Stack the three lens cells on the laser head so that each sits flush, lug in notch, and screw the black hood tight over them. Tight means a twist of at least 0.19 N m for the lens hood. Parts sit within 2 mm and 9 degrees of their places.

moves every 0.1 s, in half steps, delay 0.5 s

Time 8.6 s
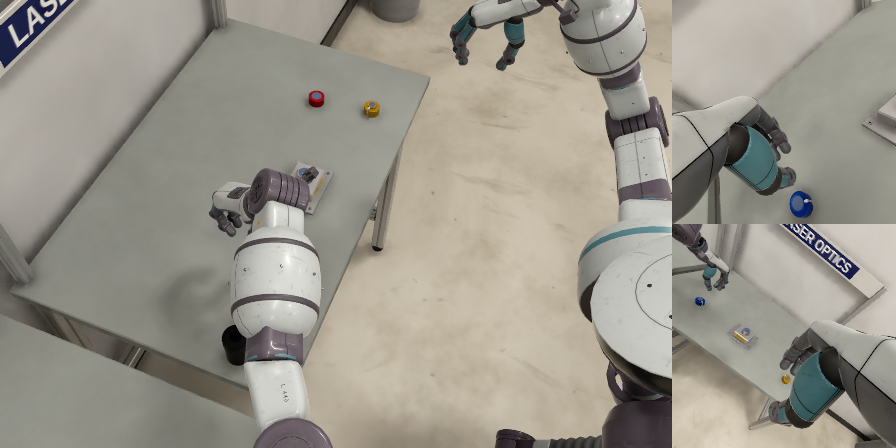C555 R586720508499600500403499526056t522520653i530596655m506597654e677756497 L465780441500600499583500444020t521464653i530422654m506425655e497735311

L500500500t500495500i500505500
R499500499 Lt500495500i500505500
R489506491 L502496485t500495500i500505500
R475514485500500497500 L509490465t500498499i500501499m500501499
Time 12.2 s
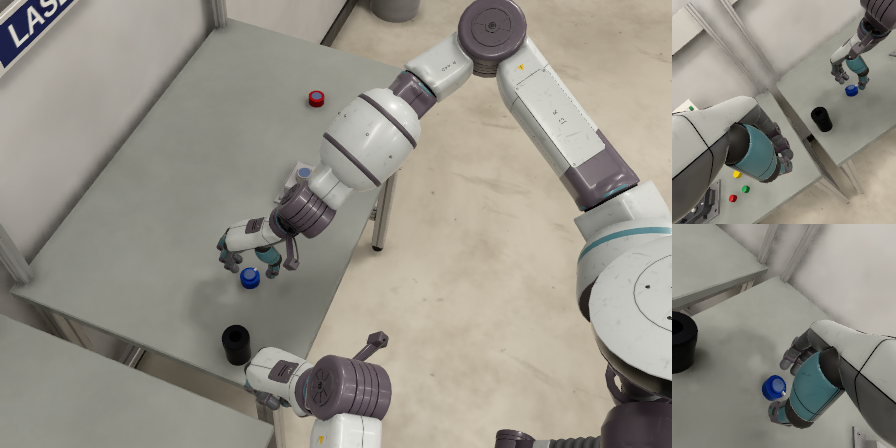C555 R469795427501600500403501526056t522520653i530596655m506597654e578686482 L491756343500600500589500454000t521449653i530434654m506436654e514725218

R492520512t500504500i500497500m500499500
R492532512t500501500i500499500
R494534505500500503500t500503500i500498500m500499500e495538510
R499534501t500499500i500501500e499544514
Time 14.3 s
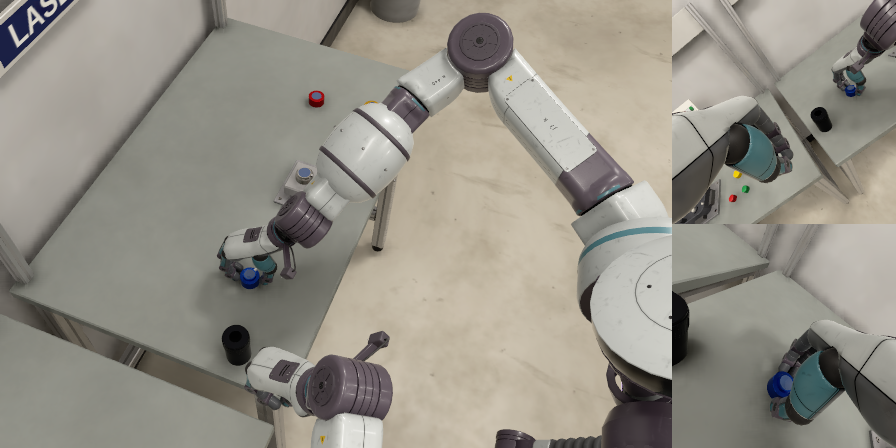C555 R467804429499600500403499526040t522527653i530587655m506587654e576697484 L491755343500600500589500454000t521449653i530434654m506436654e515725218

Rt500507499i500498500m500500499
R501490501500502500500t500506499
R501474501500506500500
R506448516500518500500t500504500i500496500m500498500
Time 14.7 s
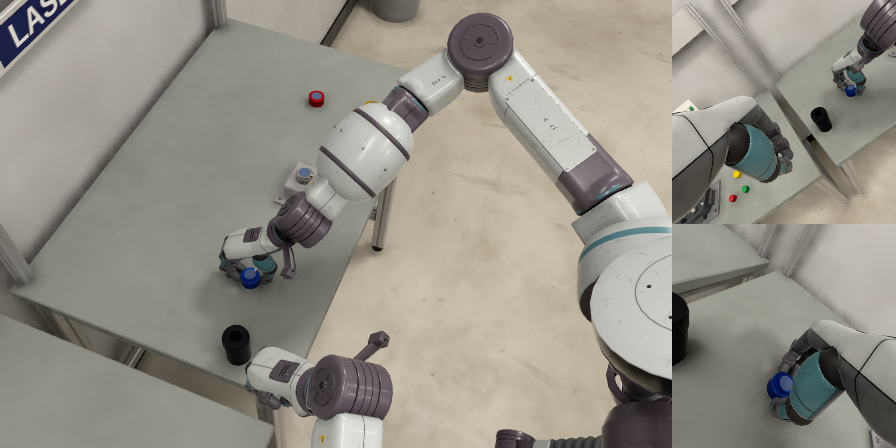C555 R467804429499600500403499526038t522525653i530586654m506581654e576697484 L491755343500600500589500454000t521449653i530434654m506436654e514725218

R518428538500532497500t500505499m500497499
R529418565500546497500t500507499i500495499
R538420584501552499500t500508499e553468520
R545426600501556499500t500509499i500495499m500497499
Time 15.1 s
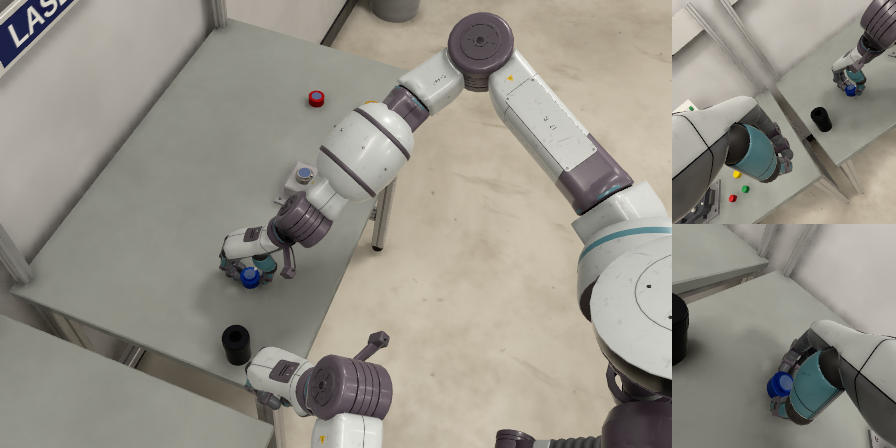C555 R467803429499600500404499527036t522527653i530586654m506582654e576697484 L491755343500600500589500454000t521449653i530434654m506436654e515725218

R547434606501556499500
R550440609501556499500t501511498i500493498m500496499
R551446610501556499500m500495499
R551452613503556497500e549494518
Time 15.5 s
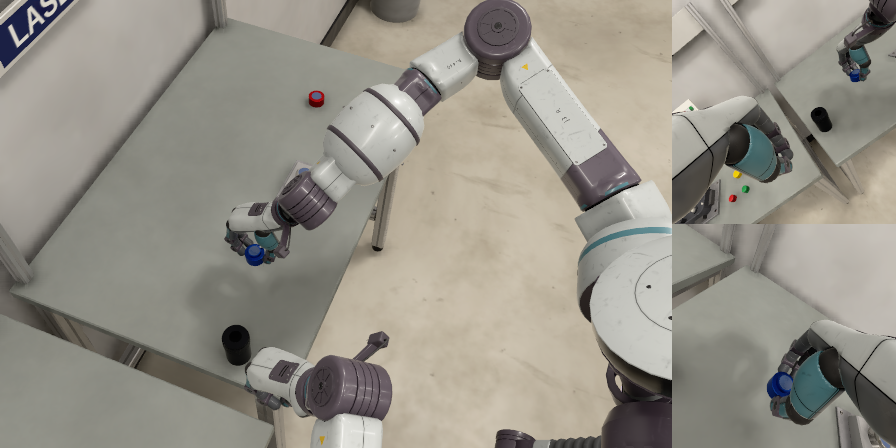C555 R471789438500600499413500549035t522528653i530585654m506581654e581690486 L491755343500600500589500454000t521449653i530434654m506436654e515725218

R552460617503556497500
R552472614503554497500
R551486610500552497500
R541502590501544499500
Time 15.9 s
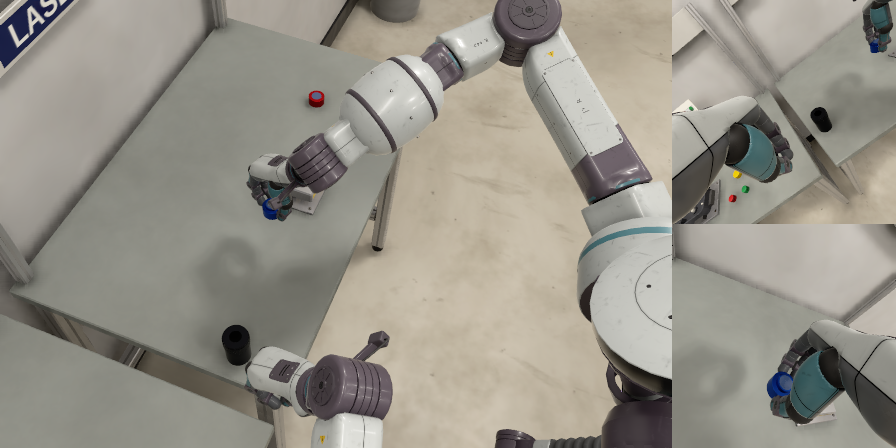C555 R481776459499600499437500578034t521528653i530585654m506581654e593686491 L491755343500600500589500454000t521449653i530434654m506436654e515726218

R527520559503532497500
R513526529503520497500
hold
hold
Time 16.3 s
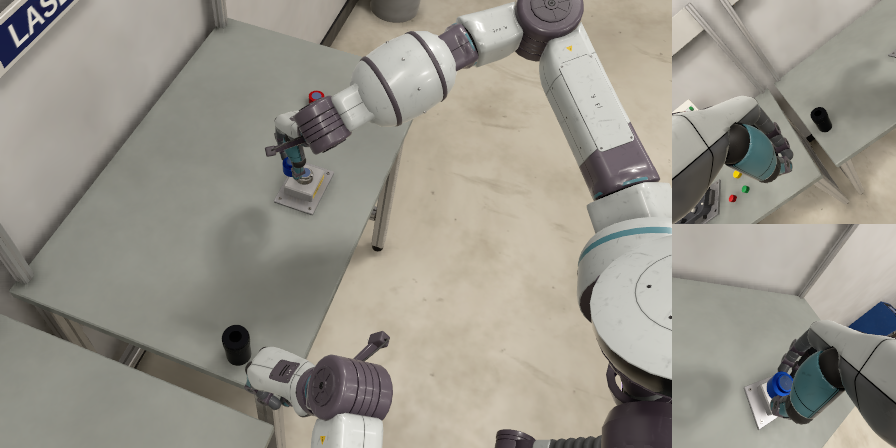C555 R491769482499600499470500596034t522528653i530584654m505580654e603686495 L491755343500600500589500454000t521449653i530434654m506436654e515726218

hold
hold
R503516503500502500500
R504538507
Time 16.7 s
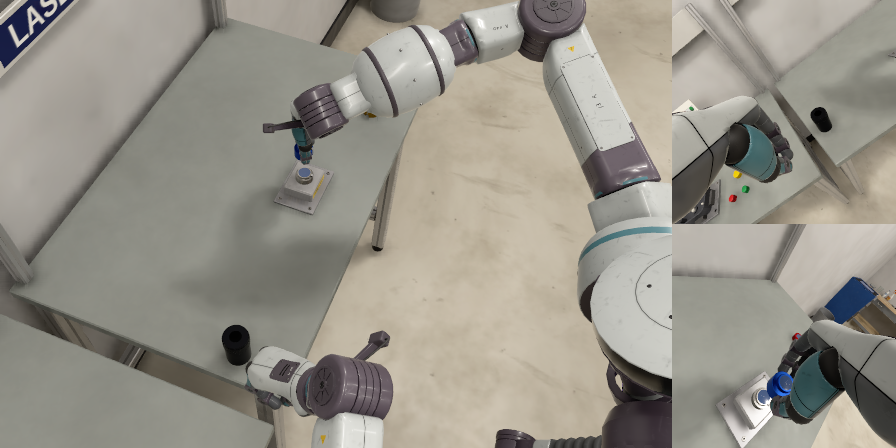C555 R495772493500600499490501600034t522528653i530584654m505580654e606687496 L491755343500600500589500454000t521449653i530434654m506436654e515726218

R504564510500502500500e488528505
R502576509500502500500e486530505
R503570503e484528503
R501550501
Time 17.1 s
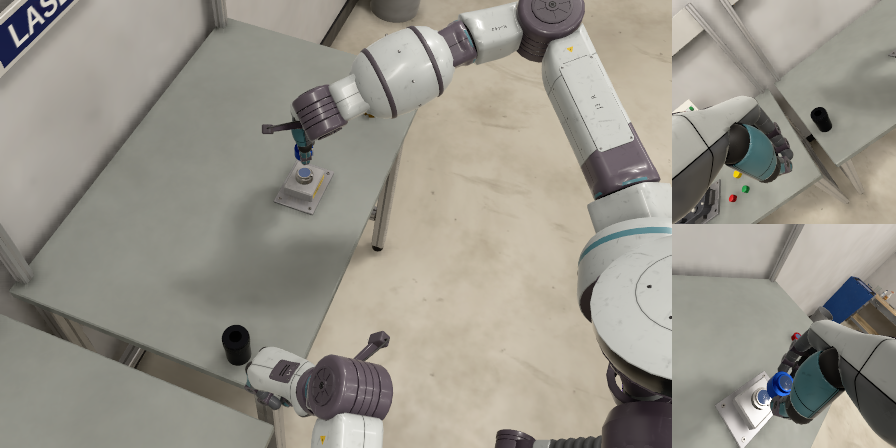C555 R495772493500600500490500600034t522528653i530584654m505580654e605687496 L491755343500600500589500454000t521449653i530434654m506436654e514725218

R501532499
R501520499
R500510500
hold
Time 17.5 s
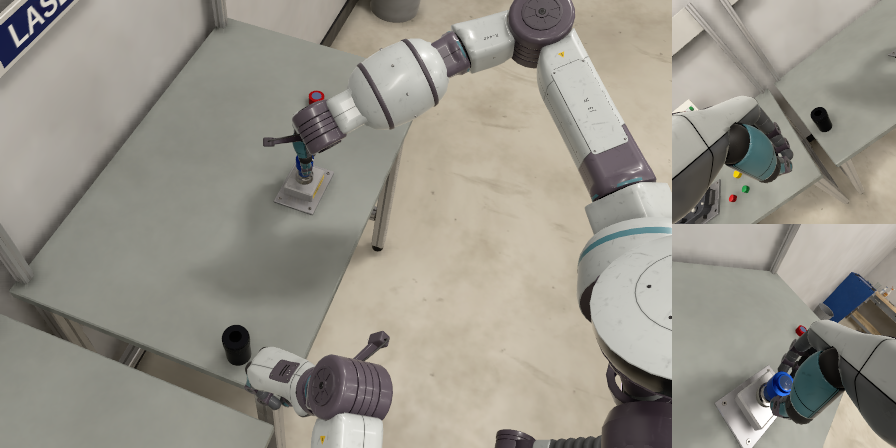C555 R496785494500600500492500600034t522528653i530584654m505580654e603691496 L491755343500600500589500454000t521449653i530434654m506436654e514725218

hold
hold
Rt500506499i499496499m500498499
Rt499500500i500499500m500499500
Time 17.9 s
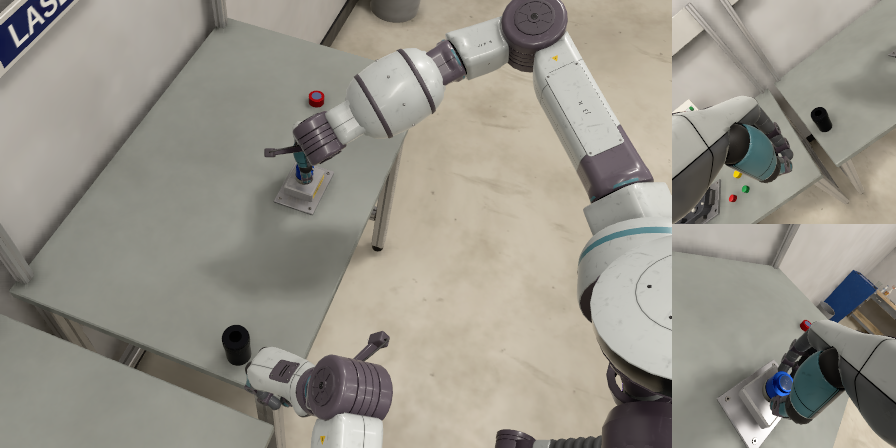C555 R496791494500600500492500600034t522528653i530585654m505580654e601694496 L491755343500600500589500454000t521449653i530434654m506436654e515725218

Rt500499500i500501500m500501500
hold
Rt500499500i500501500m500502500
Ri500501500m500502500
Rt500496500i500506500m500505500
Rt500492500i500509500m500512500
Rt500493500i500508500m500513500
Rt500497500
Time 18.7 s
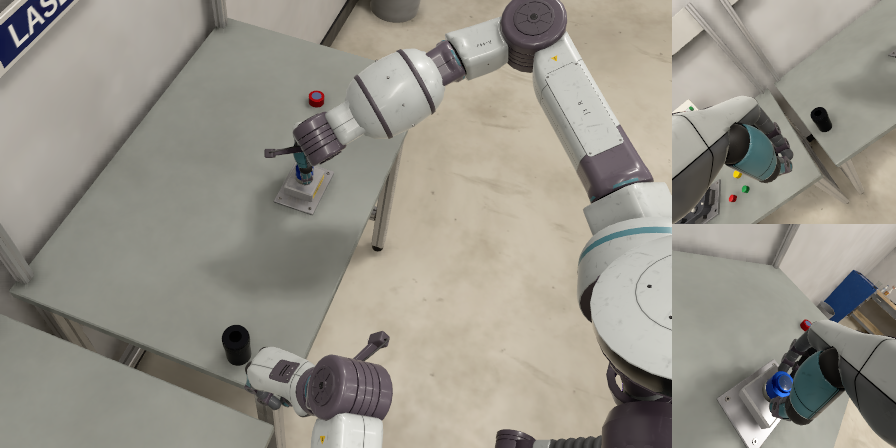C555 R496791494500600500492500600037t522526653i530586654m505581654e601694497 L491755343500600500589500454000t521449653i530434654m506436654e515725218

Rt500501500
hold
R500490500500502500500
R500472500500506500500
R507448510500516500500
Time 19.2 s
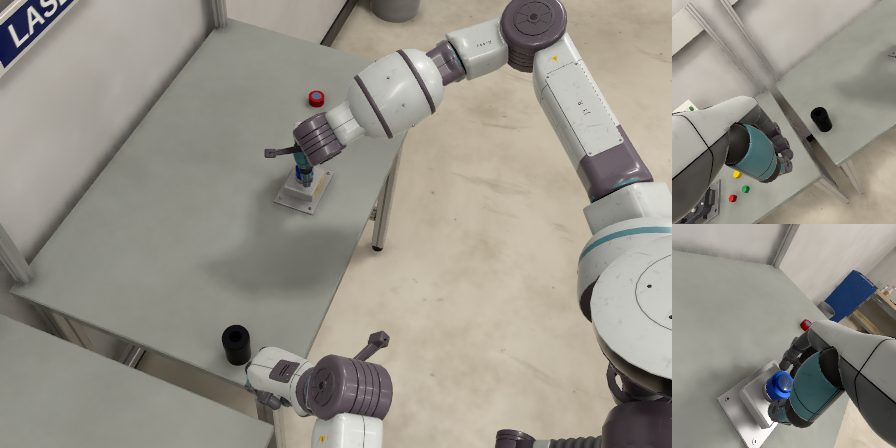C555 R496791494500600500492500600054t522519653i530594654m505592654e601694497 L491755343500600500589500454000t521449653i530434654m506436654e515725218

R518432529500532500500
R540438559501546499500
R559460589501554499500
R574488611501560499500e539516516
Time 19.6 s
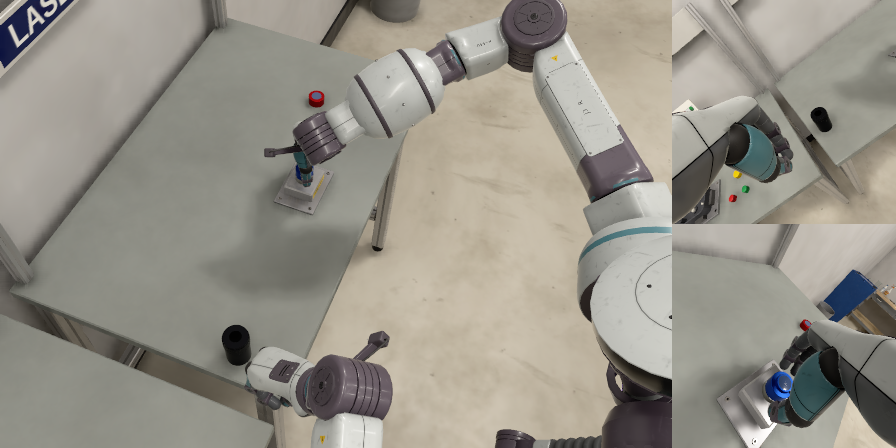C555 R496789494500600500494500600055t522520653i530596654m505596654e601694496 L491755343500600500589500454000t521449653i530434654m506436654e515725218

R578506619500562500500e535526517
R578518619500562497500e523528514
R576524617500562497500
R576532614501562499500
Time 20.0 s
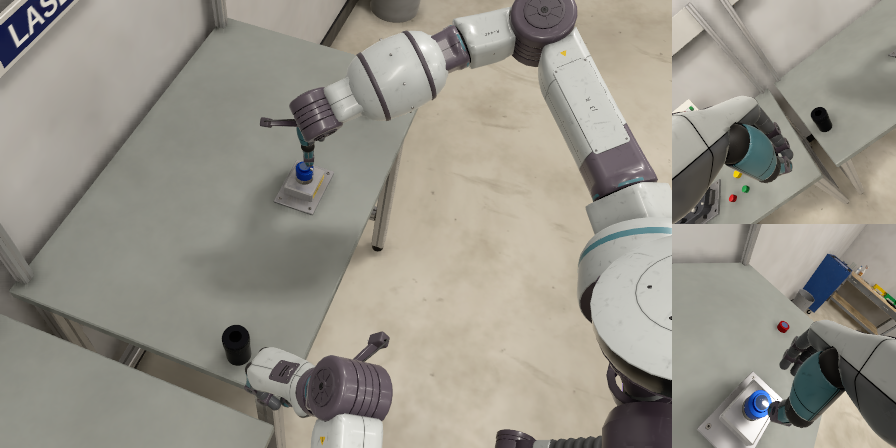C555 R501778502500600500517500599055t522520653i530596654m505596654e603690496 L491755343500600500589500454000t521449653i530434654m506436654e515725218

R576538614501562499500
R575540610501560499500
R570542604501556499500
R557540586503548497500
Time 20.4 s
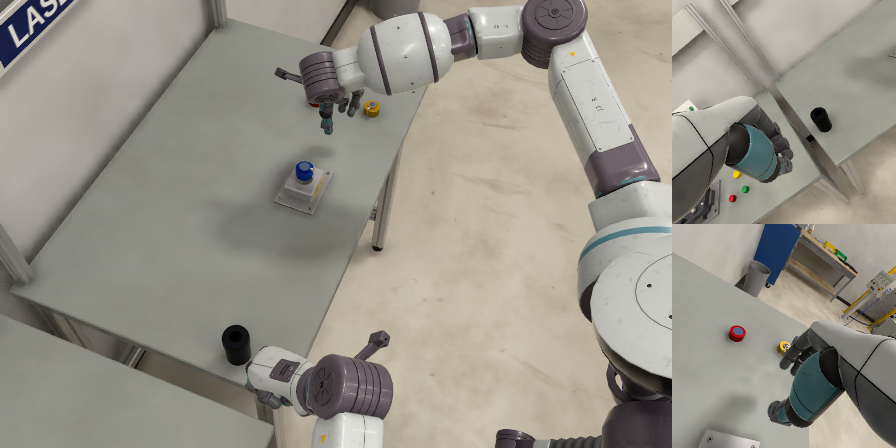C555 R516779525500600499555501583055t522520653i530596654m505596654e611694500 L491755343500600500589500454000t521449653i530434654m506436654e515726218

R539534561503536497500
R522522534501520499500
hold
R503500503503502500500
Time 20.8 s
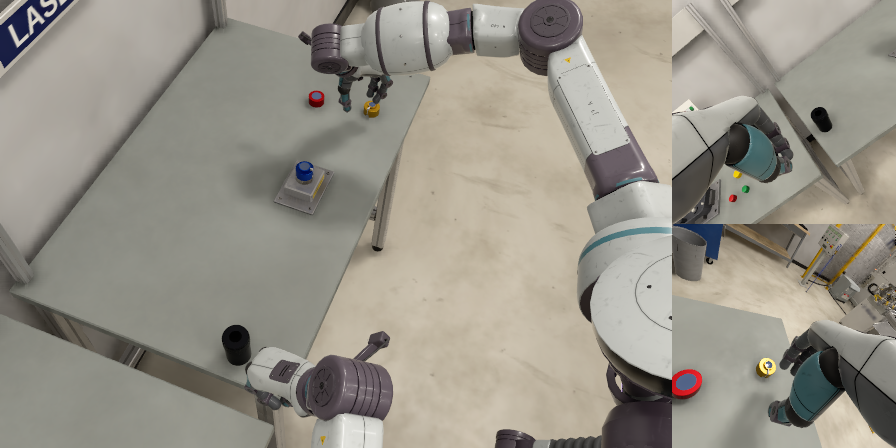C555 R530787547499600499585501553055t522520653i530596654m505596654e612700501 L491755343500600500589500454000t521449653i530434654m506436654e515726218

R501500499
hold
R499504499t499502500i499499500m501499500
R500516497t500504500
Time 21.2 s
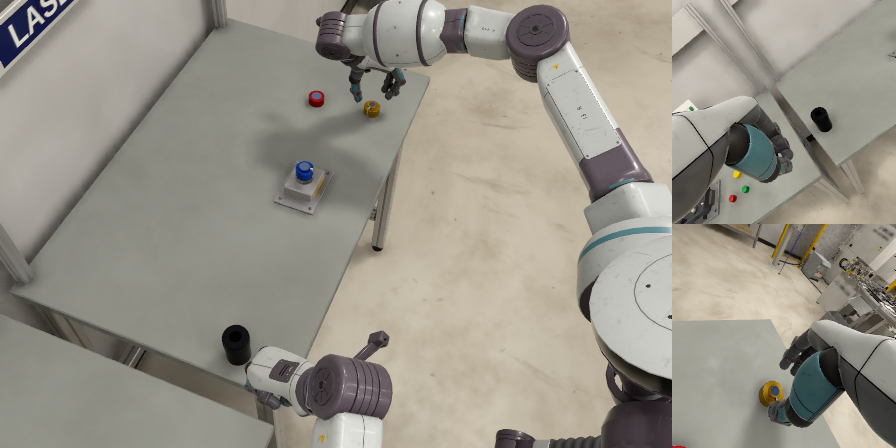C555 R537793559500600499594500533055t522520653i530596654m505596654e608705501 L491755343500600500589500454000t521449653i530434654m506436654e514725218

R502530496497500500500t500507499i500497500m500498500
R503540497t500501500i500501500m499500500
R501542499t500498500i500500501m500499500e497524503
R499538499e496520501
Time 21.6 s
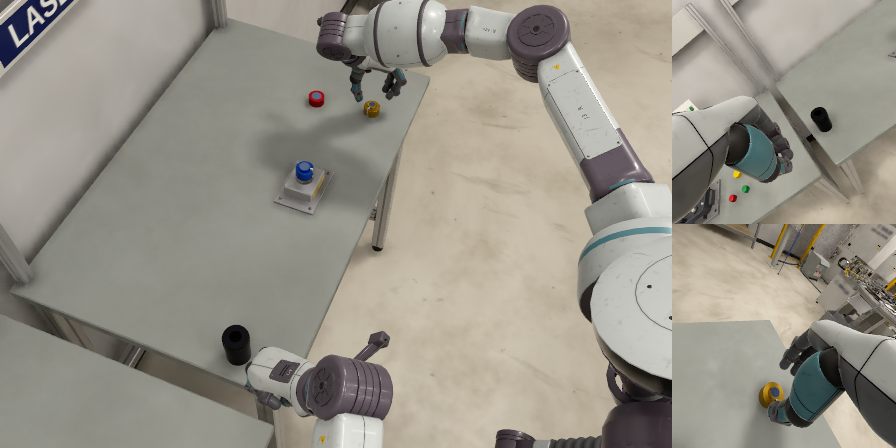C555 R538793559500600501595500533055t522520653i530596654m505596654e608705501 L491755343500600500589500454000t521449653i530434654m506436654e514725218

R500532500i500499500
R500516500t500499500
hold
hold
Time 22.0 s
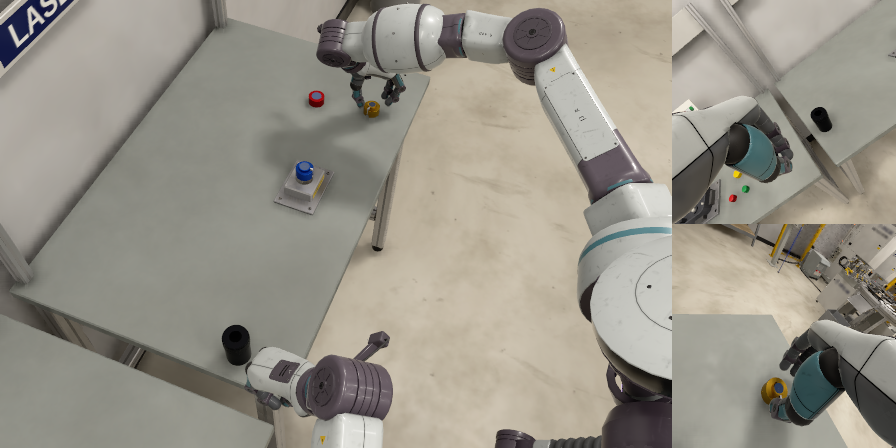C555 R538799558500600499595500533050t522524653i530595654m505595654e607707501 L491755343500600500589500454000t521449653i530434654m506436654e514726218

hold
hold
Rt500503500i500497500m500497500
Rt500505500i500495500m500495500
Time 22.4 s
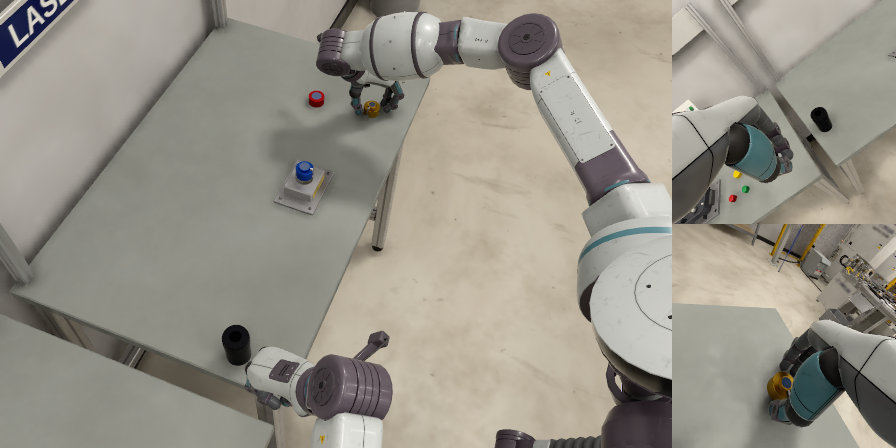C555 R538804558500600499595500533051t522522653i530594654m506594654e606710501 L491755343500600500589500454000t521449653i530434654m506436654e514726218

hold
Rt500504500i500496500m500496500
Rt500503500i500496500m500496500
Rt500503500i500496500m500496500
Rt500499500i500496500m500496500
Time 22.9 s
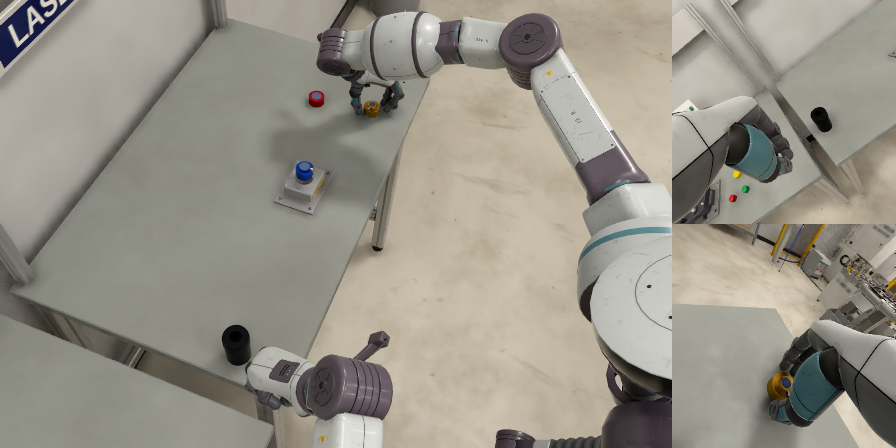C555 R538804558500600499595500533050t522522653i530593654m506593654e607710501 L491755343500600500589500454000t521449653i530434654m506436654e514725218

Ri500501500m500496500
Rm500496500
Rm500496500
Rt500501500i500499500m500501500
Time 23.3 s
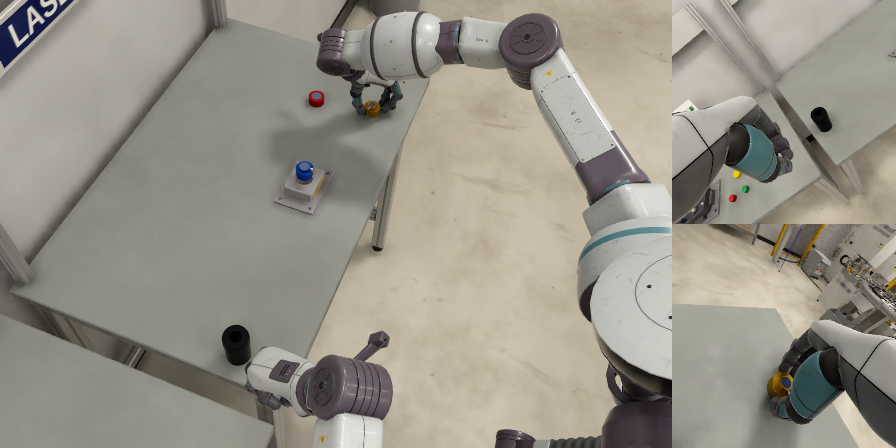C555 R538804558500600499595500533039t522527653i530587654m506587654e607710501 L491755343500600500589500454000t521449653i530434654m506436654e514725218

Rt500505500i500497500m500500499
Rt500506499i500496499
hold
R499490499501496501500t500506499i500496499m500498500
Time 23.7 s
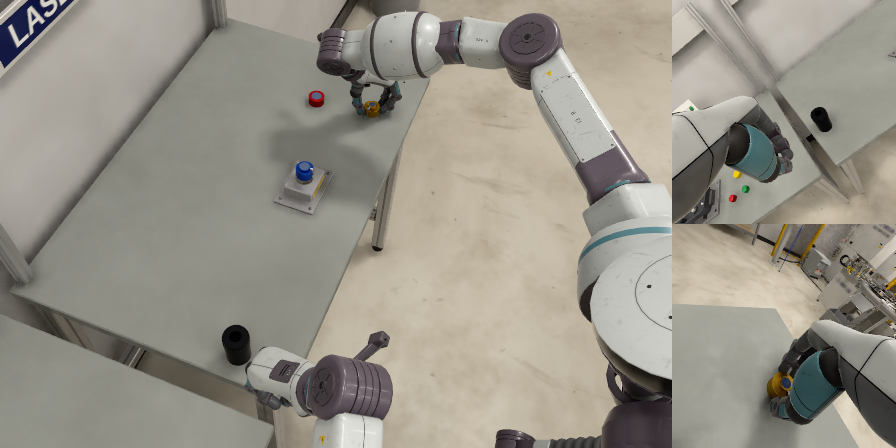C555 R538804558500600499595500533038t522526653i530587655m506582654e607710501 L491755343500600500589500454000t521449653i530434654m506436654e514725218

R497472497503488500500t500506499m500497500
R488446481503472500500t500507499i500495499
R474426456500450500500t501508499
R454418428500432500500t501509499i500494499m500497499
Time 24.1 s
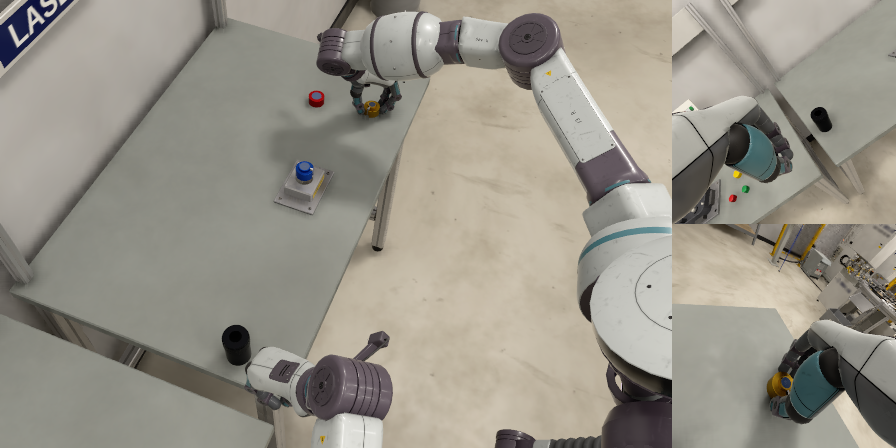C555 R538804558500600499595500533036t522528653i530586654m506583654e607710501 L491755343500600500589500454000t521449653i530434654m506436654e514725218

R441422411499422499500t501510498
R433432402499418499500i500493499m500496499e540474502
R429440397499418499500t501510498i500492499m500495499
R429446395499418501500
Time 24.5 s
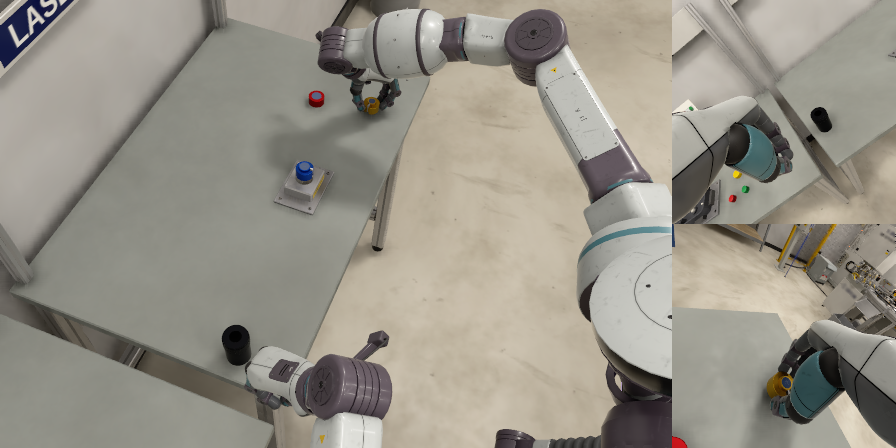C555 R537799557500600501591500541035t521528653i530586654m506582654e610707502 L491755343500600500589500454000t521449653i530434654m506436654e515726218

R427448393499418501500
R429452392497418500500
R428456390497418500500
R426462392497420500500
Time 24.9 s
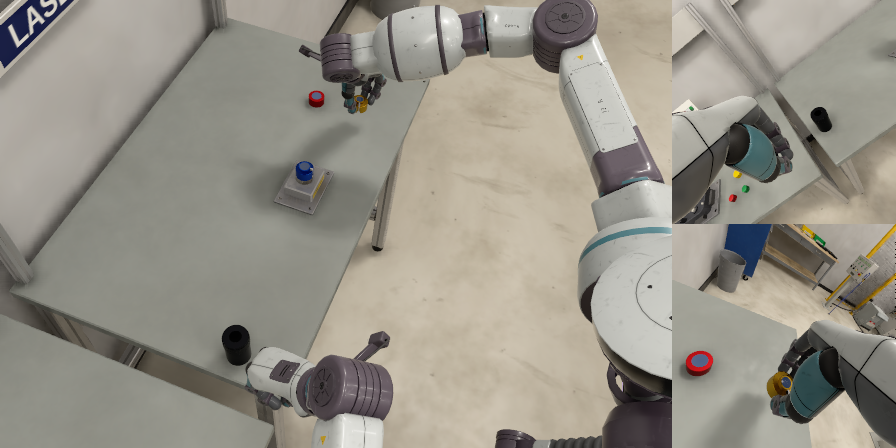C555 R526783540500600501559499581034t522529653i530586654m506582654e619699503 L491755343500600500589500454000t521449653i530434654m506436654e515725218

R427470396497422503500e499496499
R439482412497434503500
R458500438497452503500
R475506466497472503500
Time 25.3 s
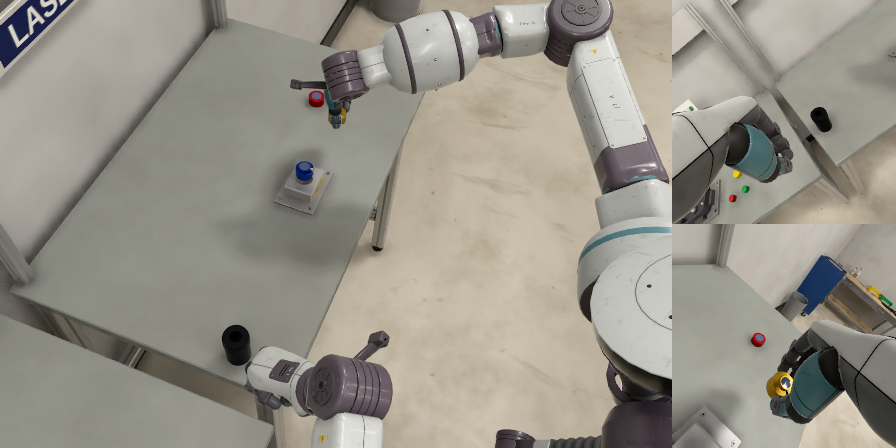C555 R511772516501600501499499600034t522529653i530585655m506581655e623693502 L491755343500600500589500454000t521449653i530434654m506436654e514725218

R489506488496488501500
hold
R501502501499500501500
R500502500
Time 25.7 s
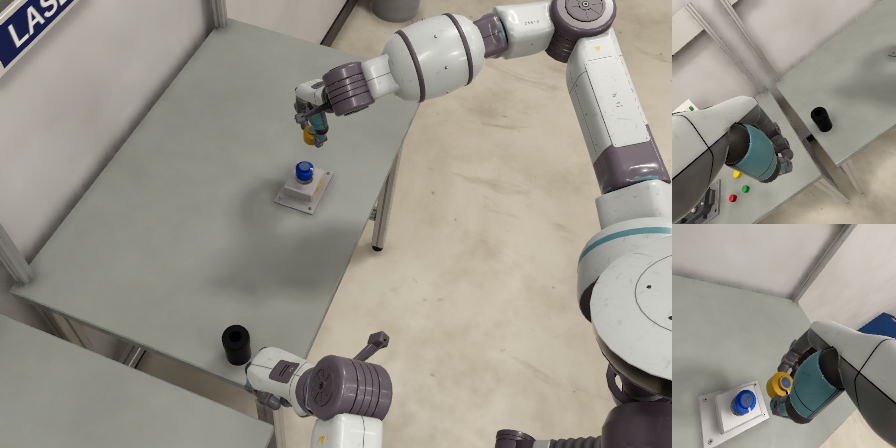C555 R498766496501600502451499587034t522529653i530585655m506581655e621691501 L491755343500600500589500454000t521449653i530434654m506436654e514725218

hold
hold
hold
R500516503
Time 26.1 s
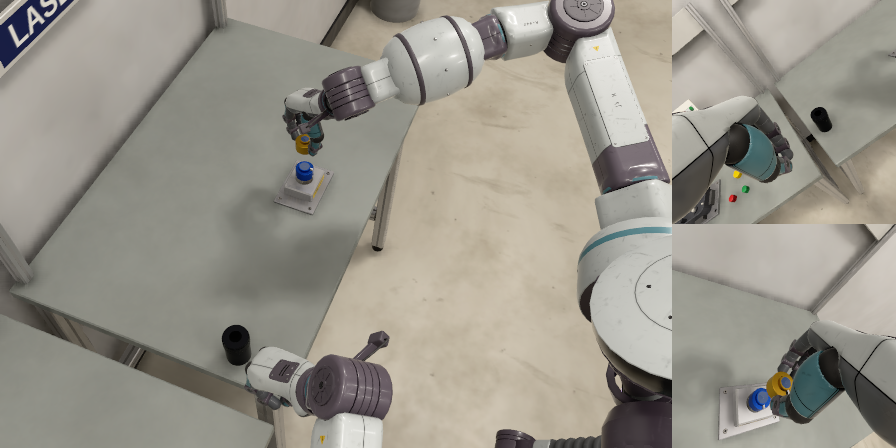C555 R496767494500600501443500582034t522529653i530585655m506581655e621692501 L491755343500600500589500454000t521449653i530434654m506436654e514725218

R500536503497500500500
R501562504
R500574503
R499566501
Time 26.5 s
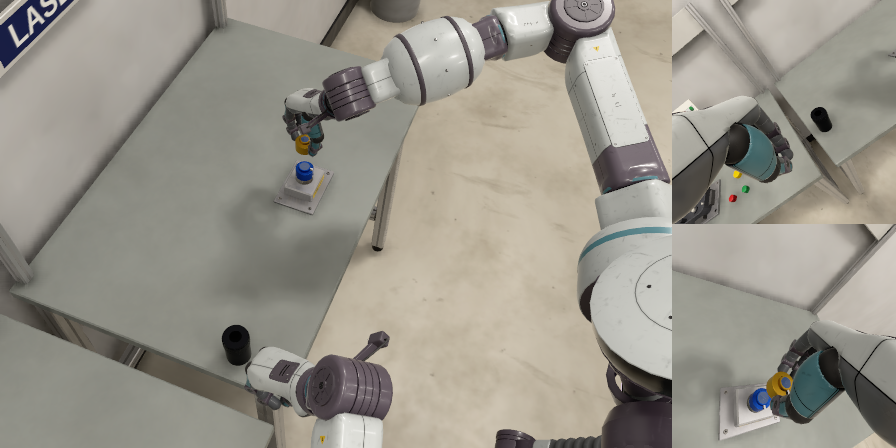C555 R496767493500600501443499582034t522529653i530585655m506581655e621692501 L491755343500600500589500454000t521449653i530434654m506436654e514725218

R500546500
R501528499
R501520499
hold
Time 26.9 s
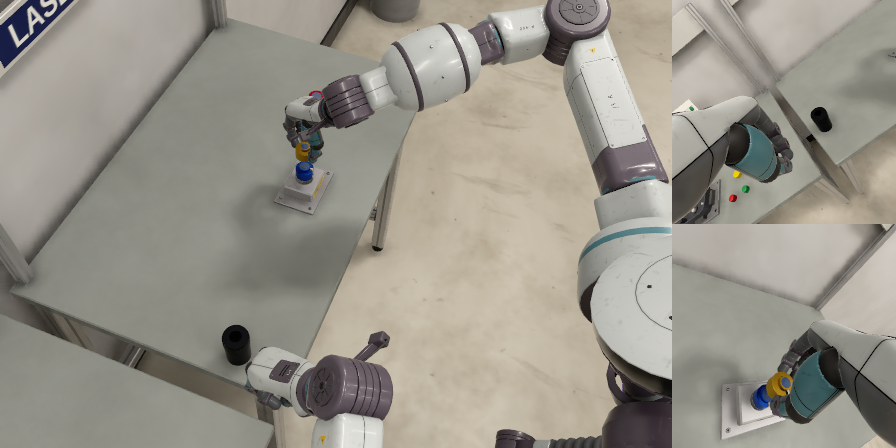C555 R496778494500600499443501582034t522529653i530585655m506581655e620695502 L491755343500600500589500454000t521449653i530434654m506436654e514725218

R500504500
hold
hold
R500500500
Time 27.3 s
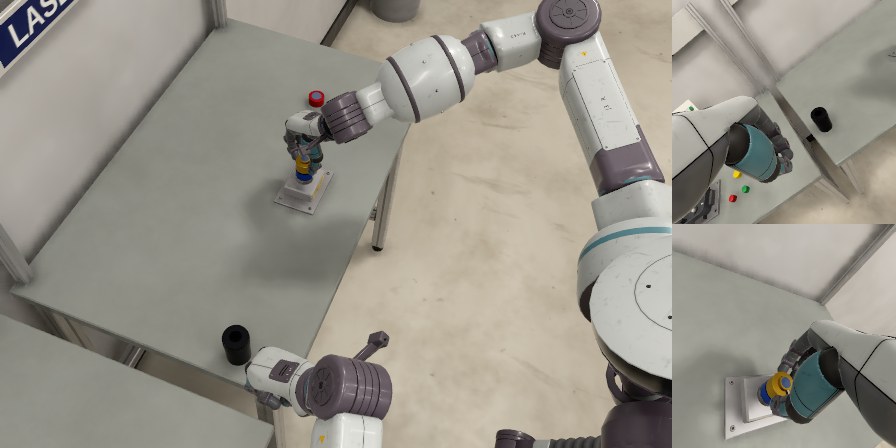C555 R496785494500600499443500582034t522529653i530585655m506581655e618696502 L491755343500600500589500454000t521449653i530434654m506436654e514725218

hold
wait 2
R500500500
hold
hold
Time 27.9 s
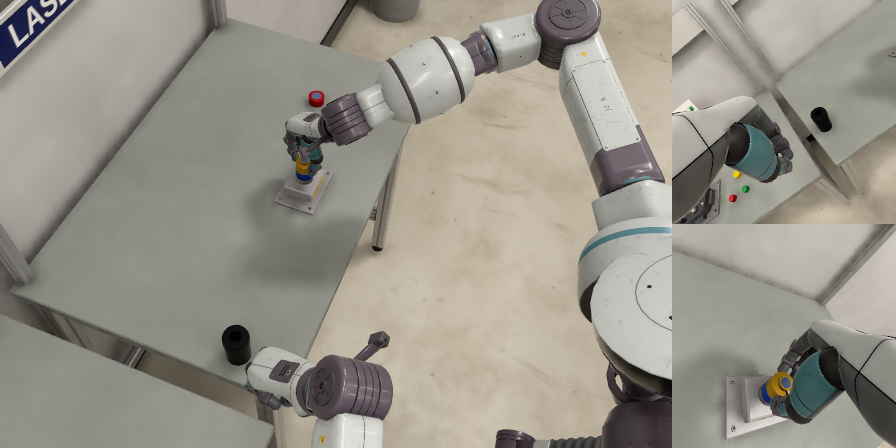C555 R496785494500600500443500582034t522528653i530585655m506581654e618696502 L491755343500600500589500454000t521449653i530434654m506436654e514725218

hold
Rt500510498i499493498
Rt500505499i499497499m500498499
Rt500499500i501500500m500501500
Ri501501500
Ri500501500m500501500
Rt500499500m500501500
Ri500502500m500502500
Rt500495500i500506500m500506500
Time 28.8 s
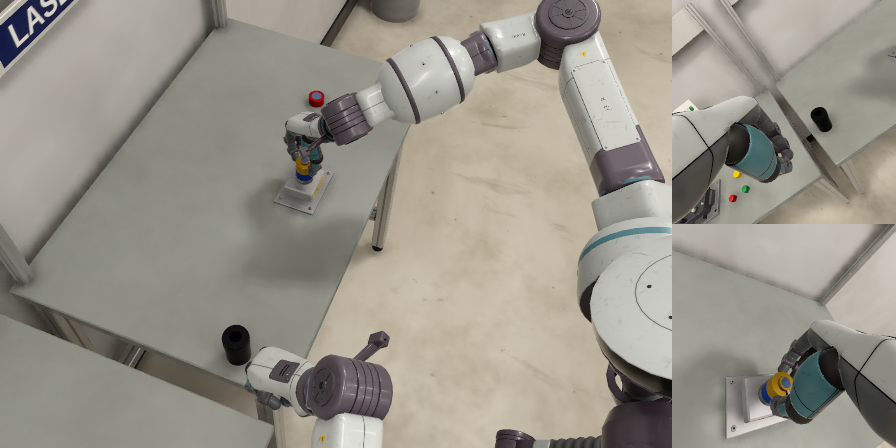C555 R496785494500600499443500582035t522528653i530585655m505581654e618696502 L491755343500600500589500454000t521449653i530434654m506436654e515725218

Rt500492500i500509500m500512500
Rm500512500
Rt500497500
hold
Rt500501500
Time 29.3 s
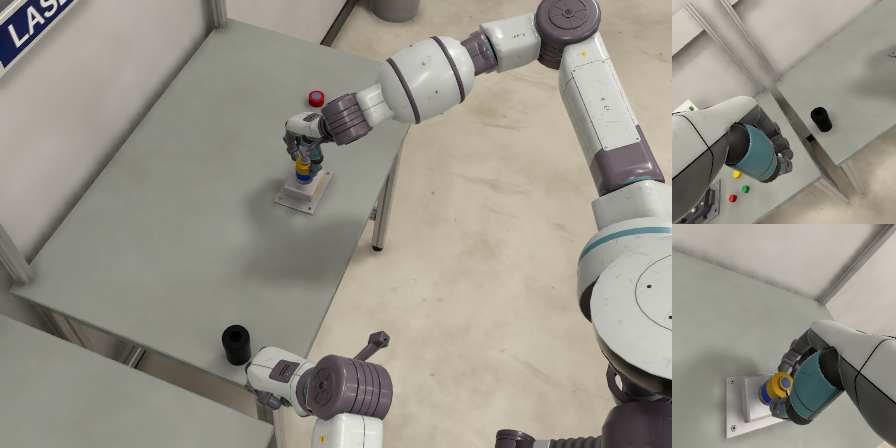C555 R496785494500600499443500582039t522526653i530587655m505583655e618696502 L491755343500600500589500454000t521449653i530434654m506436654e514725218

R500490500501502499500
R500472500501506499500
R499450514501520499500
R501432537500540500500
